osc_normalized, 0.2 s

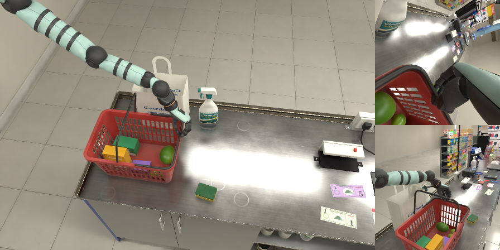R 669 274 240, 23 -44 -87, 68 71 -18, 8, tips 15 36 123, 22 60 125, 5 57 124, -12 55 122, -30 56 109. Base. Camera 1327 -188 1402, -46 36 -81, 65 76 -4

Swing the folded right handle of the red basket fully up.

[0.000, -0.005, 0.059, 0.028, -0.023, -0.001, 1.00, 0.000, -0.006, 0.004, -0.003, -0.008, 0.003, 0.000, 0.000, 0.000, 0.001, -0.006, 0.000, 0.001, -0.006, 0.000, 0.000, 0.000, 0.000]
